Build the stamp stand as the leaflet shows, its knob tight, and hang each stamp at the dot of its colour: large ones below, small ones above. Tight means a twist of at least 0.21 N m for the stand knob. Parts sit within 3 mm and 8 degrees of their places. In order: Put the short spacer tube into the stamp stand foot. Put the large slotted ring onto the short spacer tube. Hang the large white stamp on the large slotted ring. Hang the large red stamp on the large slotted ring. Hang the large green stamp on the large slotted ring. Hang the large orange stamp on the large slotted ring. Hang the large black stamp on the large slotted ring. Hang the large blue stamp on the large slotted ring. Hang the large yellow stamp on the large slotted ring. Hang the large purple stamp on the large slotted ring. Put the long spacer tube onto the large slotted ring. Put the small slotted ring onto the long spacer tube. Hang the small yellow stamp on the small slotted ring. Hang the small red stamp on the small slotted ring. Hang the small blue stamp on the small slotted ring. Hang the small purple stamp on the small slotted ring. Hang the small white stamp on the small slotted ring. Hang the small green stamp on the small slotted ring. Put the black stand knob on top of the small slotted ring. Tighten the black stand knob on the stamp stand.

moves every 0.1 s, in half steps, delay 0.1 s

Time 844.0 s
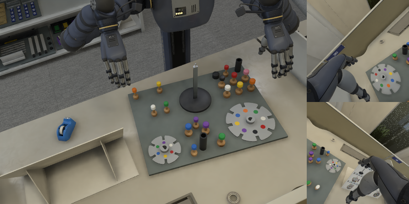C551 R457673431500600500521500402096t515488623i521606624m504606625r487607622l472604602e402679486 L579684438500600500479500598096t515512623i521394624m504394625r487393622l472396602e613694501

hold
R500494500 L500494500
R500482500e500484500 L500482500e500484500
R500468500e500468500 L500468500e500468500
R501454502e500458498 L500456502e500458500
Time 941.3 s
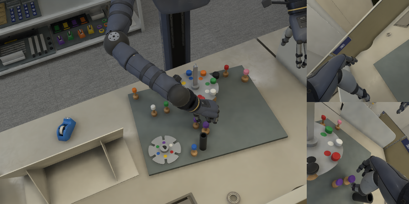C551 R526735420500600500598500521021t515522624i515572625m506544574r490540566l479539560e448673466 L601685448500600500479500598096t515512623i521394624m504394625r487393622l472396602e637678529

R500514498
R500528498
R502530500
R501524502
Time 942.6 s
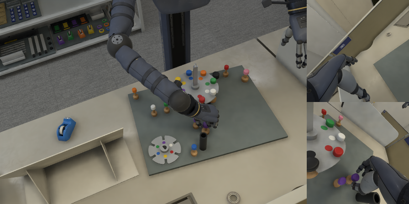C551 R527742420500600500598500521016t515526624i515569625m506544574r490540566l479539560e451677467 L601685448500600500479500598096t515512623i521394624m504394625r487393622l472396602e637678529

Ri500496500
Rt500504500i500496500
Rt500504500i500495500
Rt500501500i500498500
Rt501507498i501493498m500500498r500500498l500501498
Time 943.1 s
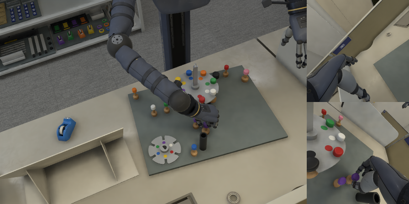C551 R526742420500600500598500521011t515528624i515565626m506544574r490540566l479539560e451677467 L601685448500600500479500598096t515512623i521394624m504394625r487393622l472396602e637678529

Rt501512496i502488496m500500497r500500497l501500497
R500486500t501514496i502487496m500500497r500500497l501500497
R500462500t501515496i502486496m500500497r500500497l501500497e489474495
R500432500m500500497r500500497e484460492
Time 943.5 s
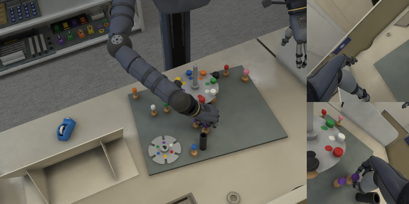C551 R527740420500600500598500521010t515529624i515564625m506544571r490540563l479539557e450674467 L601685448500600500479500598096t515512623i521394624m504394625r487393622l472396602e637678529

R500406502t502514496m500500497r500500497l500500498e482450489
R497394503m500500497r500500497l500500498e477448494
R492392508e474446496
R476402521m500500497r500501497l500501498e456454503
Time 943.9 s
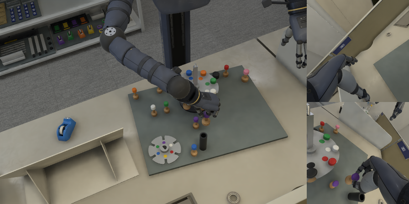C551 R526722420500600499598500521009t515530624i515564625m507544568r490540560l479539554e446666465 L601685448500600500479500598096t515512623i521394624m504394625r487393622l472396602e637678529

R454420542e431462512
R437446561m500500497l500501498e409474525
R427474570e403484534
R422496573m500501498r500501499l500501499e403494542
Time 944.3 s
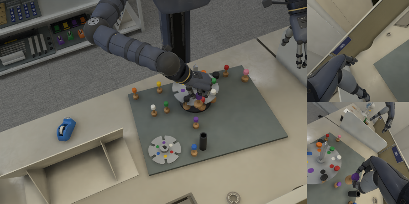C551 R516704431500600499598500521009t515530624i515564625m507544565r490541557l479540552e426657470 L601685448500600500479500598096t515512623i521394624m504394625r487393622l472396602e637677529

R421514575e405506551
R427534570e417510551
R435556564r499501499
R446574552
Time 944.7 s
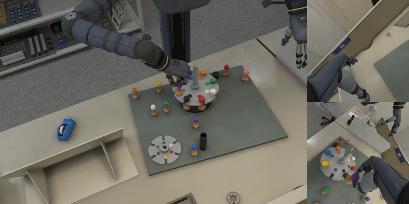C551 R499709447500600499598500521010t515530624i515564625m507545563r490542557l478541551e407659481 L601685448500600500479500598096t515512623i521394624m504394625r487393622l472396602e637678529

R457582539
R478570530502500500500
R501546521
R512522511
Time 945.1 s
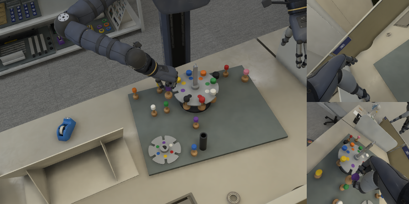C551 R492723454500600500598500521010t515530624i515564625m507545563r490542556l478541551e402663487 L601685448500600500479500598096t515512623i521394624m504394625r487393622l472396602e637678529

R513508505
R510502502
hold
hold
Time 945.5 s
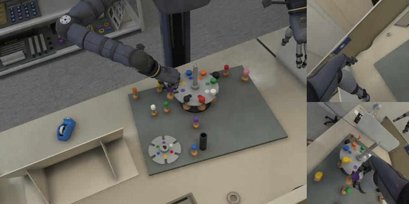C551 R494726456500600500598500521010t515530624i515564625m507545563r490542556l478541551e403665486 L601685448500600500479500598096t515512623i521394624m504394625r487393622l472396602e637678529

hold
R500498500500500498500
R502498500501500496500
R506500501501500494500
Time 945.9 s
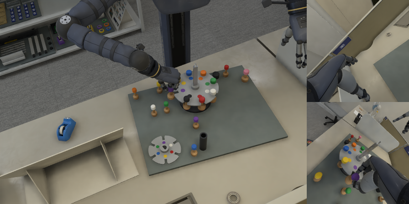C551 R494726456501600500598499521010t515530624i515564625m507545563r490542556l478541551e403665486 L601685448500600500479500598096t515512623i521394624m504394625r487393622l472396602e637678529

R511500505
R519498507
R525500506
R521506505e511500490
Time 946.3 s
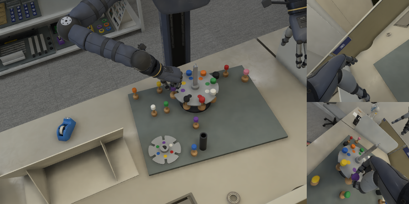C551 R498726457503600501598497521010t515530624i515564625m507545563r490542556l478541551e404666485 L601685448500600500479500598096t515512623i521394624m504394625r487393622l472396602e637678529

R514512503e508496492
R506516501e505500495
R500518500e502510500
R498518501e500508502
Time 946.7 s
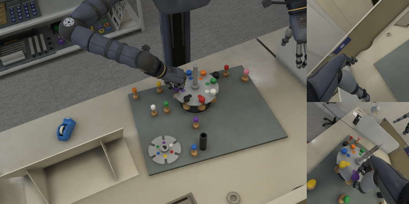C551 R500730457503600501598497521010t515530624i515564625m507545563r490542556l478541551e407666483 L601685448500600500479500598096t515512623i521394624m504394625r487393622l472396602e637678529

R500514502
hold
hold
hold
R500500500t501507498i501493498
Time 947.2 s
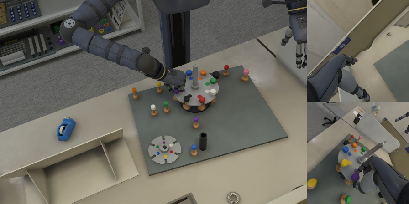C551 R500732458503600501598497521010t515529624i515564625m507545563r490542556l478541551e407667483 L601685448500600500479500598096t515512623i521394624m504394625r487393622l472396602e637678529

Rt500500499i500499500
Rt500499500i500502500
Rt500498500i500503500
Rt500497500i500504500
Rt500494500i500506500m500499503r500499502l500499502
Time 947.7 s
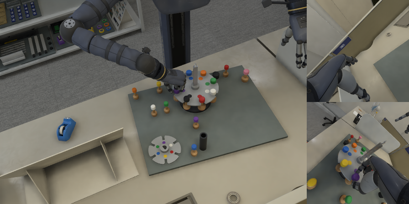C551 R500732458503600501598497521015t515527624i515567625m507545563r490542556l478541551e407667483 L601685448500600500479500598096t515512623i521394624m504394625r487393622l472396602e637678529

Rm500499506r501497503l500499504
Rm500498507r500499506l500499503
Rm500499507r500499504l501499505
Rr500500503
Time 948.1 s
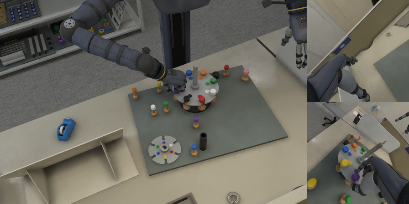C551 R500732458503600501598497521021t515522624i515572625m507543571r490540562l478540555e407667483 L601685448500600500479500598096t515512623i521394624m504394625r487393622l472396602e637678529

R500488500m499500503r500500502l501499504
R500470500r500500502l500500502
R502462490502506499500r500500502
R508470475507514498500r500500502
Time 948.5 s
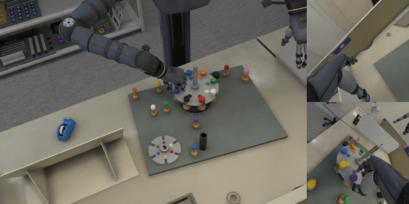C551 R500726457504600502598496519021t515521624i515572625m506543574r490540564l478539559e406665483 L601685448500600500479500598096t515512623i521394624m504394625r487393622l472396602e637678529

R515482458511522497500r500500502
R520494445516528496500
R521500439517530496500
R521500439516532496500
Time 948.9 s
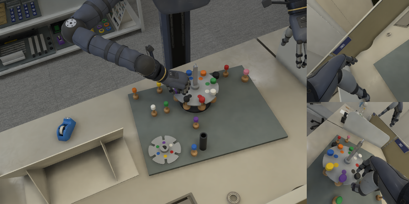C551 R504724446508599512600492499021t515521624i515572625m506543574r490540566l478539559e411666480 L601685448500600500479500598096t515512623i521394624m504394625r487393622l472396602e637678529

R521500441516532496500e530502481
R521500441516530496500e532500479
R521500439515530498500
R521502439515530498500
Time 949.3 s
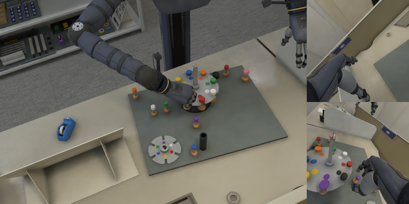C551 R509724433514597521596492475021t515521624i515572625m506543574r490540566l478539559e418667475 L601685448500600500479500598096t515512623i521394624m504394625r487393622l472396602e637678529

R521500439514532495500
R521500441514532495500
R521500441516530496500
R521502441516530496500e542500482
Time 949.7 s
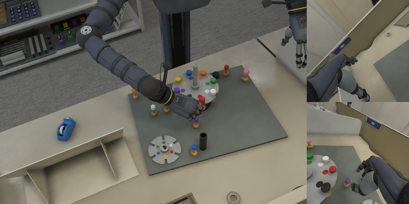C551 R514724420523593529587493452021t515521624i515572625m506543574r490540566l478539559e426669472 L601685448500600500479500598096t515512623i521394624m504394625r487393622l472396602e637678529

R521502441515530498500
R521500441515530498500
R520504445513530497500
R518510451511528497500
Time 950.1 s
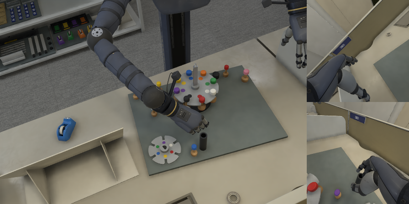C551 R519724409531589533576497435021t515521624i515572625m506543574r490540566l478539559e434669469 L601685448500600500479500598096t515512623i521394624m504394625r487393622l472396602e637678529

R513516464509520498500
R507522481504510499500
R502522492
R500516498
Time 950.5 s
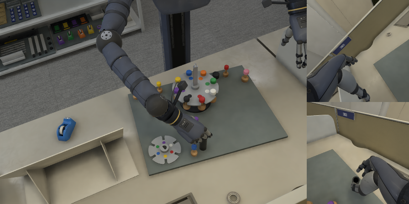C551 R521729402537587534567500426021t515521624i515572625m506543574r490540566l478539559e442672467 L601685448500600500479500598096t515512623i521394624m504394625r487393622l472396602e637678529

R500508500
hold
hold
hold
R500514500500502500500t500498501i499502500
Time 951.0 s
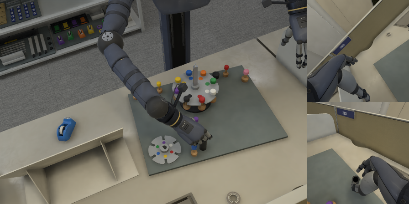C551 R521730402537587534567500426021t515521624i515572625m506543574r490540566l478539559e443673467 L601685448500600500479500598096t515512623i521394624m504394625r487393622l472396602e637678529

R500528500
R500530502500502498500i500502500
R500522502
R500514500
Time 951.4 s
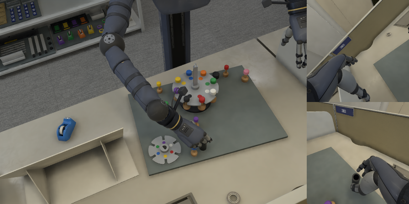C551 R521735402538586533566500425024t515519625i515574626m506543574r490540566l478539559e444676468 L601685448500600500479500598096t515512623i521394624m504394625r487393622l472396602e637678529

R500508500
hold
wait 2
Rt501507500i500495500
hold
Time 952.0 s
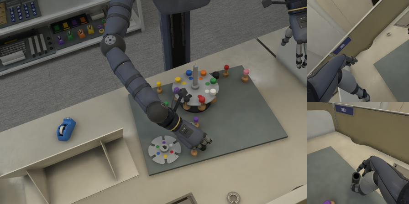C551 R521737402538586533566500425024t515519625i515575626m506543574r490540566l478539559e444677468 L601685448500600500479500598096t515512623i521394624m504394625r487393622l472396602e637678529

Rt500507500i499495500
Rt500506500i500495500
Rt500506500i500494500
Rt500505500i500494500m500501501
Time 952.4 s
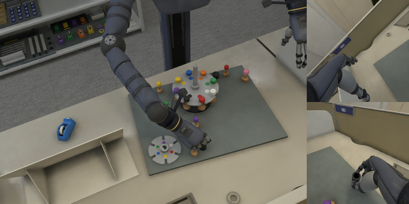C551 R521737402538586533566500425012t515528625i515569626m506543574r490540566l478539559e444677468 L601685448500600500479500598096t515512623i521394624m504394625r487393622l472396602e637678529

Rt500504499i500495499
Rt501512496i502488496m500500498r500501498l501500498
Rt502519493i503482494m500500497r500500497
Rt502521493i503481494m500500497r500500497l501500497
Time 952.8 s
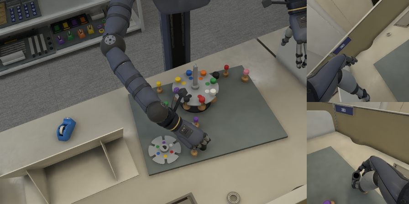C551 R521737402538586533566500425011t515529625i515567626m506544574r490540566l479539559e444677468 L601685448500600500479500598096t515512623i521394624m504394625r487393622l472396602e637678529

R501488504i502480494m500500497r500500497e492486498
R501466513m500500497r500500497l500500498
R498444526m500500497r500500497l500500498
R496428549m500500497r500500497l500500498
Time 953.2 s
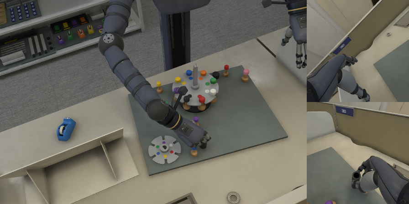C551 R521732404538586533566500425010t516530624i515566625m506544569r490540561l479539555e439672468 L601685448500600500479500598096t515512623i521394624m504394625r487393622l472396602e637678529

R497420563
R497418569500498500500m500500497r500501497l500501498e435436515
R498416567e445434515
R498416567m500500497l500501498
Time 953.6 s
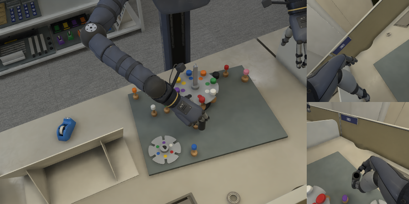C551 R521717416538587533566499425010t516530625i515566625m506544566r490540559l479540553e427663470 L601685448500600500479500598096t515512623i521394624m504394625r487393622l472396602e637678529

R498418567
R498416567t501521493m500501498r499501499l500501499
R498418567
R498418567e472448522
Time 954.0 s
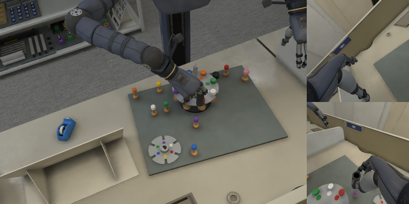C551 R520698431538587532566499425010t515530624i515566625m506544563r490541557l478541551e417651474 L601685448500600500479500598096t515512623i521394624m504394625r487393622l472396602e637678529

R497420571r500502499
R497426578
R496444581502498500500
R496466583
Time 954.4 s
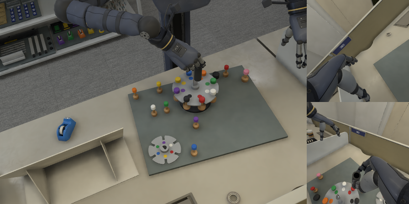C551 R520680449538587533566499425010t515530624i515566625m506545563r490543556l478542551e409639481 L601685448500600500479500598096t515512623i521394624m504394625r487393622l472396602e637678529

R497488569
R499508545
R501516521
R500514506e498496501
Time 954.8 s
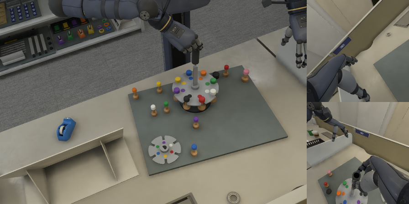C551 R519678462537587533567500426010t515530624i515566625m506545562r490543556l478542551e406639484 L601685448500600500479500598096t515512623i521394624m504394625r487393622l472396602e637678529

R500510500
R500504500
hold
R500500500
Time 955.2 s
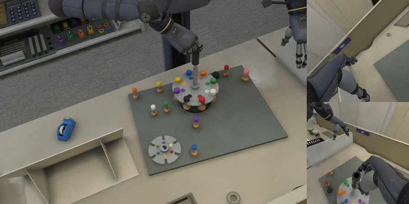C551 R519680462537586534567500426010t515530624i515566625m506545562r490543556l478542551e406638484 L601685448500600500479500598096t515512623i521394624m504394625r487393622l472396602e637678529

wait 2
R500502502499500498500
R497506503497500497500
R498516501
R500524502
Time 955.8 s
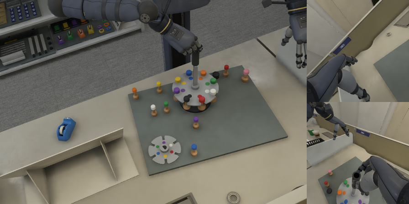C551 R519682462538586532567498426010t515530624i515566625m506545562r490543556l478542551e405639484 L601685448500600500479500598096t515512623i521394624m504394625r487393622l472396602e637678529

R500524500500500498500
R500520500
R500516500
R500512502
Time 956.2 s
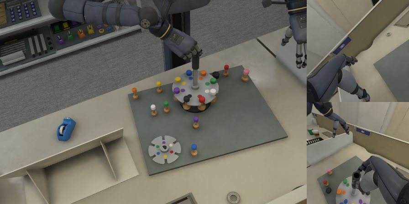C551 R519686462539586532567498426010t515530624i515566625m506545562r490543556l478542551e405641484 L601685448500600500479500598096t515512623i521394624m504394625r487393622l472396602e637678529

R500508502
hold
hold
hold
R500524500
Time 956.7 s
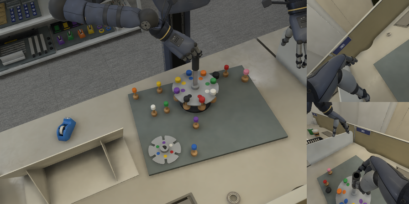C551 R519688462539586532567497426010t515530624i515566625m506545562r490543556l478542551e405642484 L601685448500600500479500598096t515512623i521394624m504394625r487393622l472396602e637678529

R500554500
R500574500
R499582498e506528491
R498574500
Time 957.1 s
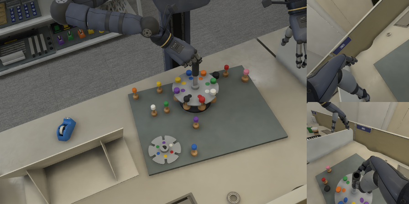C551 R519700462539586533567498426010t515530624i515566625m506545562r490543556l478542551e406648482 L601685448500600500479500598096t515512623i521394624m504394625r487393622l472396602e637677529

R500556502
R500536500
R500520500
R500508500
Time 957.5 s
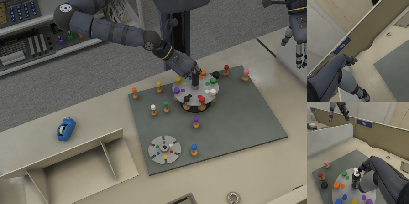C551 R519711462539586533567498426010t515530624i515566625m506545562r490543556l478542551e407652481 L601685448500600500479500598096t515512623i521394624m504394625r487393622l472396602e637677529

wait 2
Rt501510497i502490497
Rt501500500i500499500
Rt500499500i500501500
Rt500498500i500503500
Rt500497500i500504500
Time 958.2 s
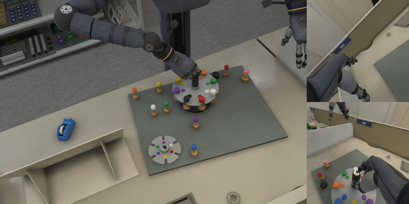C551 R519712462539586532567497426013t515528625i515568626m506545562r490543556l478542551e407652481 L601685448500600500479500598096t515512623i521394624m504394625r487393622l472396602e637677529

Rt500491500i500508500m500499503r500499502l500499501
Rt500492500i500505500m500499507r500496503l500499504
Rt500495500i500502500m500499508r500499505l500499503
Rm500500506r500499503l501499505
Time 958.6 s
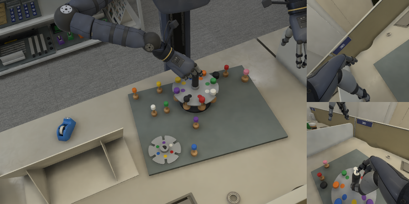C551 R519712462539586532567498426024t515520625i515575626m506543569r490540559l478540554e407652481 L601685448500600500479500598096t515512623i521394624m504394625r487393622l472396602e637677529

Rm500500505r500501505
R495494495m500500502l500500503
R485482486m500500502l500500502
R471474474r500500502
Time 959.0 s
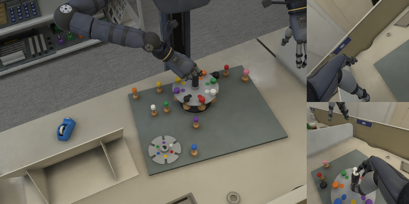C551 R518710461539586532567498426024t515520625i515574626m506543573r490541564l478540558e406651482 L601685448500600500479500598096t515512623i521394624m504394625r487393622l472396602e637677529

R462474464498500501500
R457492448495496505500l501500501
R457522432489492510500r500499501
R460544422484490515500l500499501
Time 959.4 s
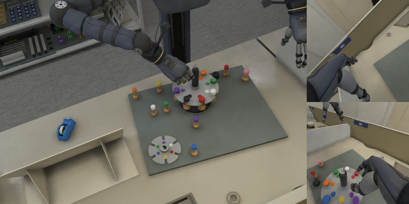C551 R510708452536588530568497427024t515520625i515574626m506543574r490541565l479540559e403650485 L601685449500600500479500598096t515512623i521394624m504394625r487393622l472396602e637677529

R463550419484490517500e518512484
R462552420484490517500e519512482
R460552422482488516500e523516481
R460552422482488516500
